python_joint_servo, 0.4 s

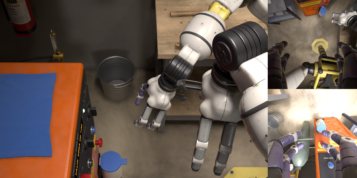R joints 120 8 -108 92 -81 66 154, 738 91 852, 35 11 -93, -32 95 0, 82, tips 29 -56 235, 29 52 235, -29 52 235, -29 -52 235. L joints -6 147 48 88 -29 111 -40, 450 352 1315, 0 0 -100, 18 -98 0, 202, tips 29 117 235, 29 -117 234, -29 -117 234, -29 117 234. Torso joints 405. Camera 471 890 2169, 22 -55 -80, -93 -37 0
right.servo_j([2.098, 0.133, -1.889, 1.604, -1.414, 1.158, 2.684])
right.gripper.move(0.082)
right.move_thumb(0.029, -0.056, 0.235)
right.move_index(0.029, 0.052, 0.235)
right.move_middle(-0.029, 0.052, 0.235)
right.move_ring(-0.029, -0.052, 0.235)
left.servo_j([-0.101, 2.562, 0.835, 1.531, -0.514, 1.929, -0.702])
left.gripper.move(0.202)
left.move_thumb(0.029, 0.117, 0.235)
left.move_index(0.029, -0.117, 0.234)
left.move_middle(-0.029, -0.117, 0.234)
left.move_ring(-0.029, 0.117, 0.234)
torso.move(0.405)

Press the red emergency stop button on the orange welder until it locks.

right.servo_j([2.006, 0.062, -1.928, 1.558, -1.585, 1.057, 2.749])
right.gripper.move(0.072)
right.move_thumb(0.029, -0.051, 0.234)
right.move_index(0.029, 0.051, 0.235)
right.move_middle(-0.029, 0.051, 0.235)
right.move_ring(-0.029, -0.051, 0.235)
left.servo_j([-0.100, 2.561, 0.835, 1.531, -0.513, 1.929, -0.701])
